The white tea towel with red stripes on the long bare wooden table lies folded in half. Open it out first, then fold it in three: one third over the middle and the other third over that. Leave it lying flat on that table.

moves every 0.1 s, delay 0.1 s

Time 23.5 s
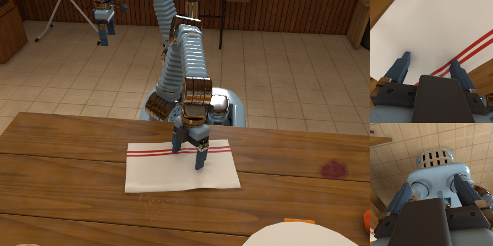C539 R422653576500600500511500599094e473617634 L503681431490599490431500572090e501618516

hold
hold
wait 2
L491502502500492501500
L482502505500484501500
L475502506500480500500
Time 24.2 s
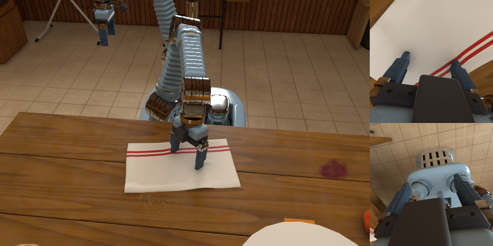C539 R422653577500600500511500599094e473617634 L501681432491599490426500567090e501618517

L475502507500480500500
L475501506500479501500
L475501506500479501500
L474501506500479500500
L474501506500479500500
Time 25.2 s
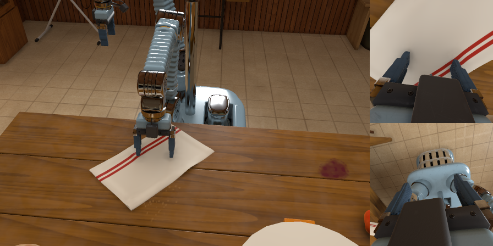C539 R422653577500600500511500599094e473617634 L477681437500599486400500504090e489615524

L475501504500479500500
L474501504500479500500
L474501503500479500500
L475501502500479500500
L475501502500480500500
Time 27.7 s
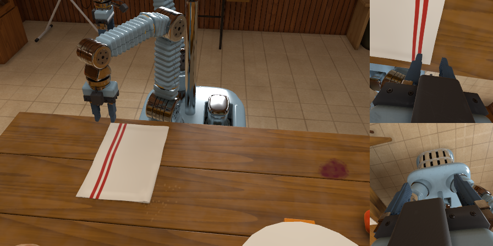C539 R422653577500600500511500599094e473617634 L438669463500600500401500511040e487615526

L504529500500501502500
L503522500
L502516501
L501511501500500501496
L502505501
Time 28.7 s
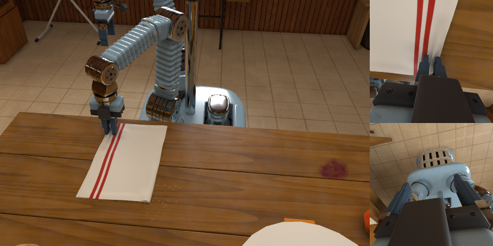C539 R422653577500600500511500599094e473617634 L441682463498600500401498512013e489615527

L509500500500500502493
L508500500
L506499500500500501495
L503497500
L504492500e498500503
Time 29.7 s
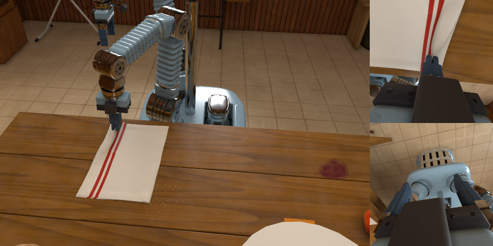C539 R422653576500600500511500599094e473617634 L446676462496600500401496512002e490615530

hold
hold
L509485500500500499500
L518472499500500498500
L526464498500500497500
L530465497499500497500
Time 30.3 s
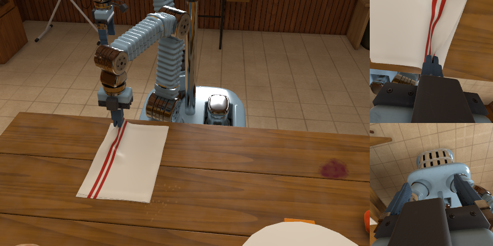C539 R422653576500600500511500599094e473617634 L449671462497600500401497512002e491616531

L535467496
L539469496498500499500
L543471495498500499500
L545473495498500499500e505502506
L547478495498500499500
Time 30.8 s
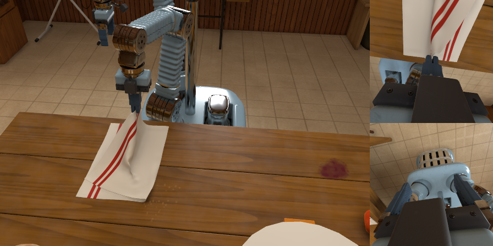C539 R422653577500600500511500599094e473617634 L466656460499600498401499512002e495616533

L549484495
L551493494500500499500
L551502494501500499500
L550510494502500499500
L549515495502500499500
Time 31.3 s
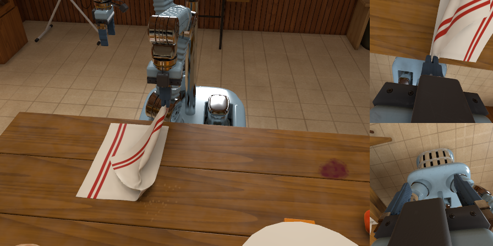C539 R422653577500600500511500599094e473617634 L487650457499600497401500512002e499617534

L545519495
L542522496501500499500
L539525496
L537527496
L534529497e506502498
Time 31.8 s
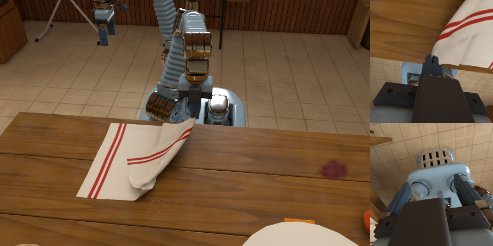C539 R422653576500600500511500599094e473617634 L510660455500600500401500512002e504619532

L532530497
L531530497
L529528497500500500500
L521518498
L512508499500500499524
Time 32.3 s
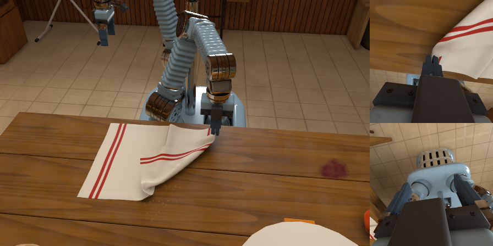C539 R422653576500600500511500599094e473617634 L526674453500600500401500512002e508620530

L505500499
L504498499
hold
L501499501
hold
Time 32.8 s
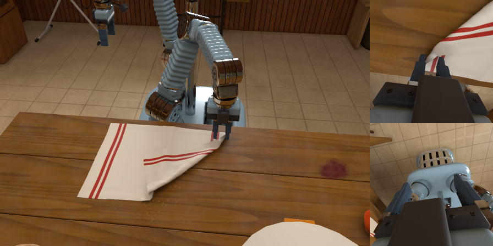C539 R422653576500600500511500599094e473617634 L530677452500600500401500512026e509620529

hold
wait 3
L508486499500500501504
L514473498500500501512
L508459498500502500500
L493455498500507500500
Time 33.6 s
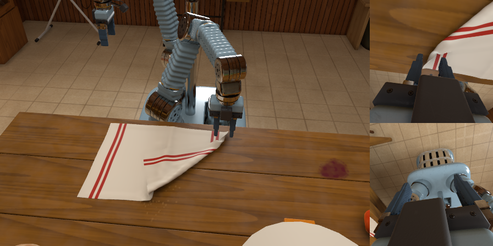C539 R422653576500600500511500599094e473617634 L532672452500600500401500512038e509620528

L471466494500516500500
L455484491500525500500
L444498489500530500500
L442503489500531500500
L442506488500532500500
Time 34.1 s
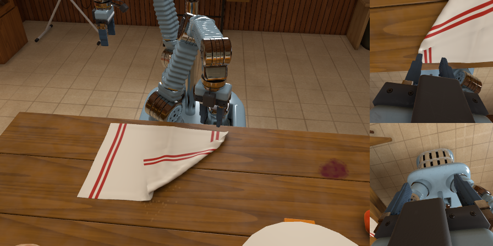C539 R422653576500600500511500599094e473617634 L518660448501600500408500540038e509620525

L442507488500532501500
L442507488500532501500
L443507489500532501500
L443508489500532501500
L446507489500530501500
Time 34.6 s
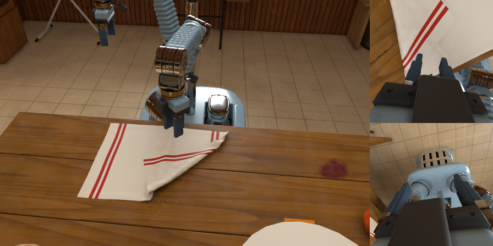C539 R422653576500600500511500599094e473617634 L490664442501600500442500581038e509620518

L464504493500519501500
L484501497
hold
L501498501500500500500
hold
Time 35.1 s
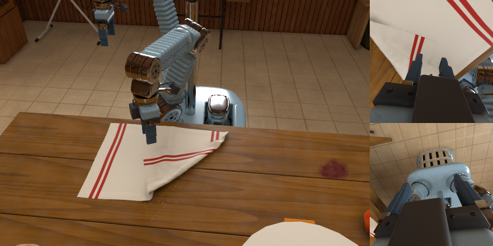C539 R422653576500600500511500599094e473617634 L475666439500600500467500594038e507620511

hold
L504513500500503501500
L506528499500506502500
L507534499501507501500
L506529500501506500500
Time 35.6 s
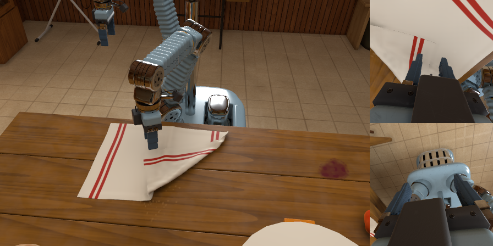C539 R422653576500600500511500599094e473617634 L476673439499600501472499596038e508620511

L504520501
L502513501500501500497
L501506499
L501502498500500500488
L501500496
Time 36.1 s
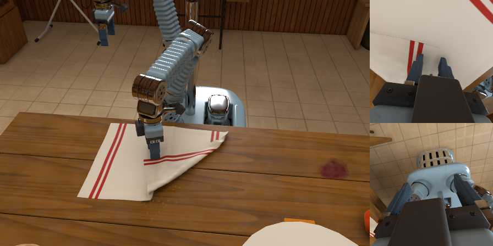C539 R422653576500600500511500599094e473617634 L477681438500600502475498597028e510621511

L501500495500500500490
L502500494500500500490
L502500494501500501493
L503500493502500501493
L502499493
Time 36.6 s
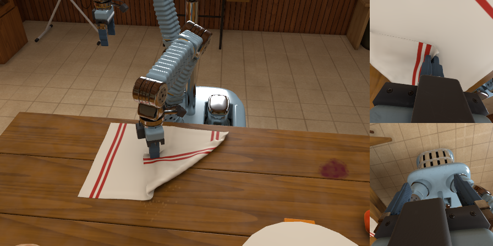C539 R422653577500600500511500599094e473617634 L478681436499600502476497597003e508621509

L502498495
L501496498
L501492499
L501487497500500500495
L502484496
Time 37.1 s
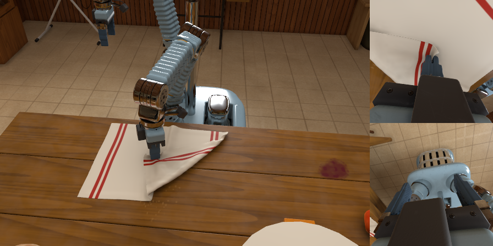C539 R422653576500600500511500599094e473617634 L478680434499600504476496597002e507621507

L502485496
L501490498
L501495500
hold
L501498501
hold
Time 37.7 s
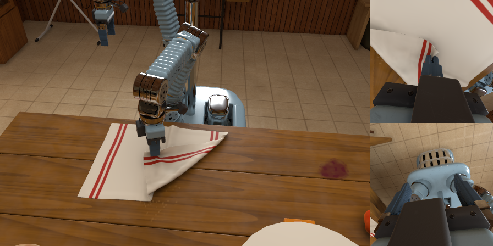C539 R422653576500600500511500599094e473617634 L479676432499600504476496597002e505621505

L504491498499497500500
L510477492497492500500
L517466486496486500500
L523463482496482499500
L527465478497478498500
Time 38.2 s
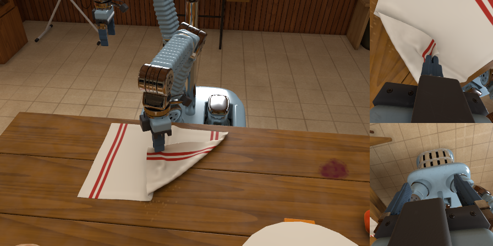C539 R422653576500600500511500599094e473617634 L483667428498600500463499593002e504620505

L531467476498476499500
L533473474498474500500
L534483473499473500500e460504468
L533494473499472500500e444510458
L531503473499473499500e438522447
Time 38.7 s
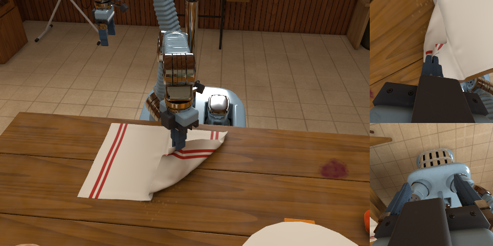C539 R422653576500600500511500599094e473617634 L498655416499600498428501570002e491621494

L532512473499474499500e455532442
L532521472499476500500e481535447
L532528474500477500500
L529531478501479501500
L525533481501480501500
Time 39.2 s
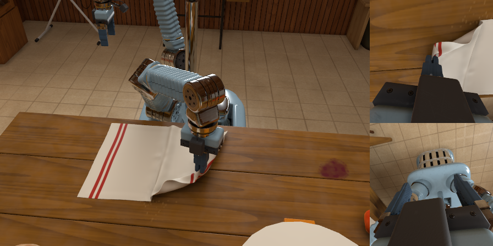C539 R422653576500600500511500599094e473617634 L511662404501600497408502538002e474634470

L524534481501481501500
L519527484501485500500
L513515490500491500500
L506503496499497500524
L503498498
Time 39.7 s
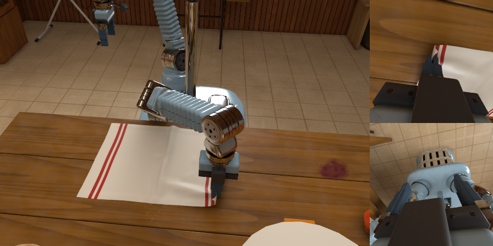C539 R422653576500600500511500599094e473617634 L522677395500600500401500512003e480645458

L503498499500500500500
hold
hold
hold
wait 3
L507484495497500499505
